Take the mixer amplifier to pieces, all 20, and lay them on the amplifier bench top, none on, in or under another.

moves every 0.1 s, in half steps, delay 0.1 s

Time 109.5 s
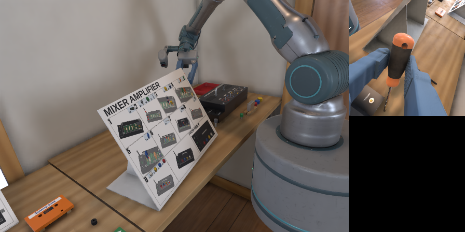C526 R502573484470558424407499536032e559480465

R534474494466540516500
R538474496468540521500
R541474498470542523500
R548476498471542525500
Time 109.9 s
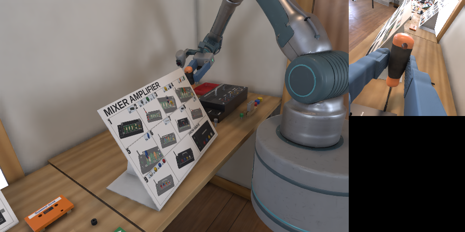C526 R510568483441533426422499563032e571478468

R553478497473540528500
R565480498477540528500
R581482498480536528500
R595490495488522518500
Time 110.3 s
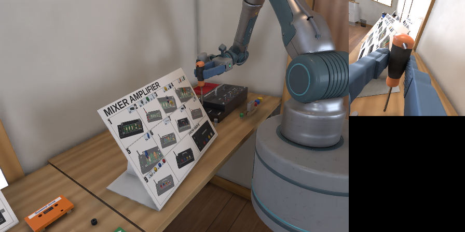C526 R522564484416506446445499584032e585478472

R603504498
R605520491
R598536490
R575550492
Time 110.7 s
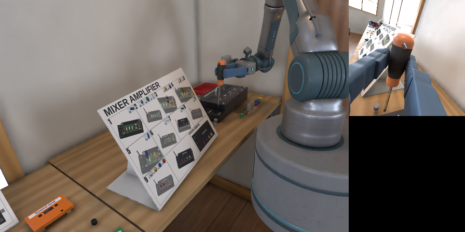C526 R544566483412499452452500588032e600482475

R548556494
R520550495501498498500
R503538497
R499526497
